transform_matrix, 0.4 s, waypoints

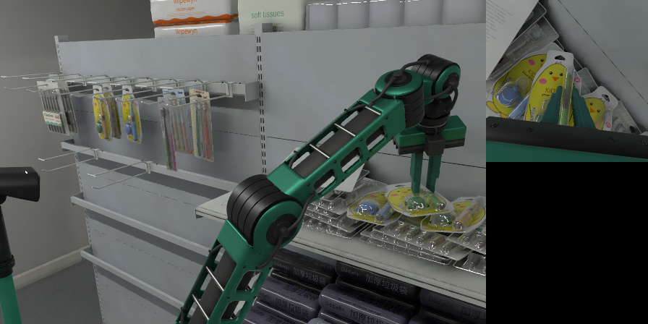R 797 -335 98, 33 15 -93, 63 -77 10, 21. Camera -167 -676 464, 71 64 -29, 66 -75 -6
matrix: 0.701 0.633 0.329 0.797 0.623 -0.768 0.150 -0.335 0.348 0.100 -0.932 0.098; gripper: 0.021

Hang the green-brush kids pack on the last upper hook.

matrix: 0.607 0.566 0.558 0.731 0.577 -0.797 0.180 -0.325 0.546 0.212 -0.810 0.175; gripper: 0.000
